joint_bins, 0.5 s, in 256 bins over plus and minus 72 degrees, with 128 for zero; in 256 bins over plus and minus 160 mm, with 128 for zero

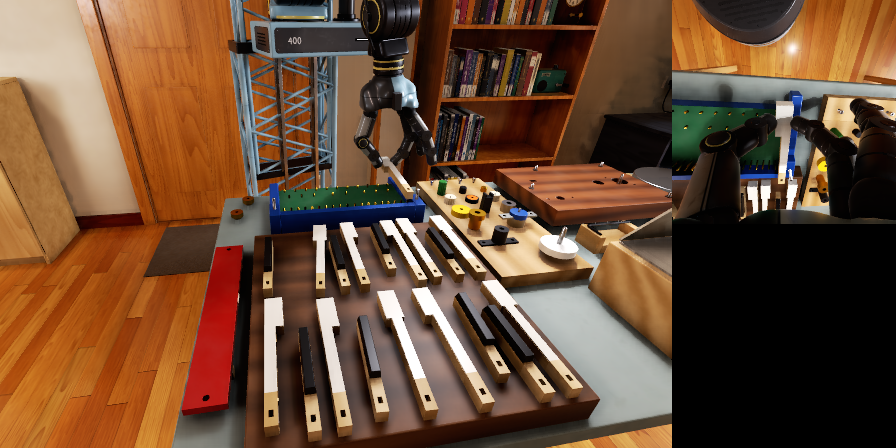R joints 5 38 8 136 -4 6 -71, 493 39 62, 0 8 -100, 24 97 7, 17, tips 0 -21 175, 30 95 176, 0 19 177, -30 95 176. Torso joints 580. Camera 1136 -387 337, -78 37 -51, 42 91 1

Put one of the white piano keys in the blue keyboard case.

127 133 127 127 127 124 128 4 128 128 128 128 128 128 128 128 128 128 128 128 128
